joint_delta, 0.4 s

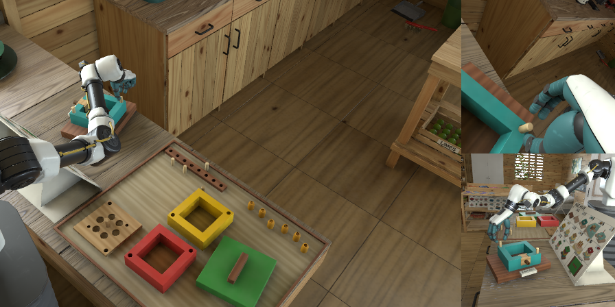R joints 27 48 66 24 -67 31, 480 -667 125, 0 0 -100, 68 -73 0, 28, tips 15 25 124, 24 69 125, 6 68 125, -10 40 66, -22 39 59. Torso joints 459. Base. Camera -813 -93 1288, 52 -46 -72, -59 -80 10

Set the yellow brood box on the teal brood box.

R509516527512464502501t500499500m500500500r500500500l500500500 B500500500
